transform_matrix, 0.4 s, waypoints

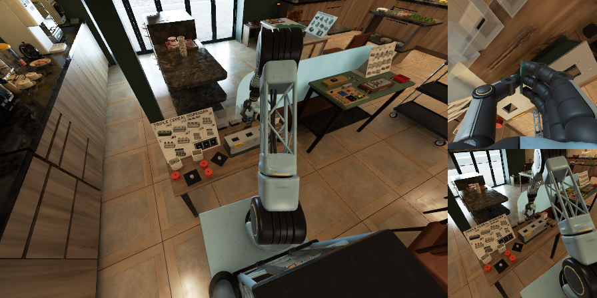R 759 -239 176, 2 6 -100, -60 -80 -6, 0, tips 0 -13 175, 30 10 178, 0 10 178, -30 9 178. Base. Camera 11 182 937, 57 -18 -80, -30 -96 0
matrix: 0.797 -0.603 0.021 0.759 -0.603 -0.795 0.063 -0.239 -0.021 -0.063 -0.998 0.176; gripper: 0.000; thumb: 0.000 -0.013 0.175; index: 0.030 0.010 0.178; middle: 0.000 0.010 0.178; ring: -0.030 0.009 0.178
base: 0.000 0.000 0.000

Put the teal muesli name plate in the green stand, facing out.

matrix: 0.979 -0.199 -0.038 0.733 -0.198 -0.980 0.022 -0.259 -0.042 -0.014 -0.999 0.183; thumb: 0.000 0.007 0.164; index: 0.030 -0.004 0.172; middle: 0.000 -0.002 0.173; ring: -0.030 -0.005 0.172
